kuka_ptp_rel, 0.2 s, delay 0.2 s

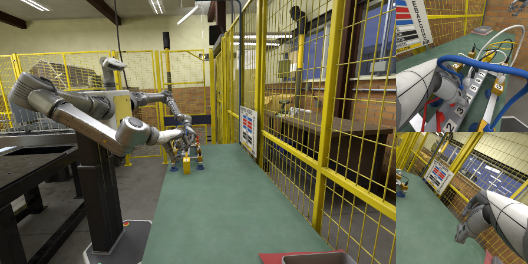R joints 50 105 -82 104 22 29 61, 579 -474 1112, 37 31 -88, 67 56 48, 12, tips 16 31 122, 18 71 123, 7 47 80, -11 44 71. L joints 55 84 -84 129 94 -16 23, 473 220 951, -32 -49 -81, -85 52 2, 1, tips 18 -38 121, 19 -63 123, 7 -48 68, -11 -47 60. Torso joints 791. Base. Camera 725 -1212 1369, -11 97 -22, 99 10 -4

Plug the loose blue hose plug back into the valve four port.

R: GRIP(12.5)
L: PTP_REL {A1 0.01, A2 -0.01, A3 0.01, A4 -0.02, A5 0.05, A6 -0.01, A7 -0.03}
L: GRIP(0.1)
